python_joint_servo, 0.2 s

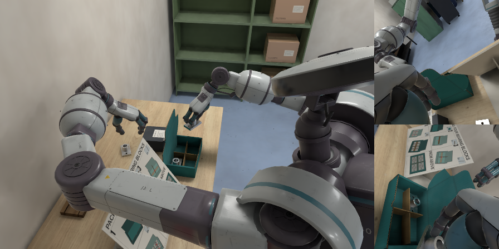R joints 51 57 -25 104 88 -71 -67, 683 -334 174, 34 -2 -94, 8 100 0, 24, tips 21 34 153, 30 77 154, 6 79 155. L joints 105 21 -86 64 123 -81 -99, 792 -31 249, 15 -16 -98, 70 71 -1, 55, tips 22 -20 153, 30 -96 154, 6 -95 154. Torso joints 501. Base. Camera 8 563 1018, 49 -62 -61, -79 -62 -1
right.servo_j([0.882, 0.997, -0.437, 1.810, 1.539, -1.235, -1.173])
right.gripper.move(0.024)
right.move_thumb(0.021, 0.034, 0.153)
right.move_index(0.030, 0.077, 0.154)
right.move_middle(0.006, 0.079, 0.155)
left.servo_j([1.835, 0.363, -1.497, 1.120, 2.151, -1.416, -1.723])
left.gripper.move(0.055)
left.move_thumb(0.022, -0.020, 0.153)
left.move_index(0.030, -0.096, 0.154)
left.move_middle(0.006, -0.095, 0.154)
torso.move(0.501)
base.move(0.000, 0.000, 0.000)

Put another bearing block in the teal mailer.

right.servo_j([0.924, 0.952, -0.470, 1.783, 1.590, -1.308, -1.302])
right.gripper.move(0.009)
right.move_thumb(0.022, 0.050, 0.149)
right.move_index(0.030, 0.067, 0.151)
right.move_middle(0.006, 0.073, 0.152)
left.servo_j([1.806, 0.298, -1.513, 0.969, 2.144, -1.513, -1.910])
left.move_index(0.030, -0.095, 0.154)
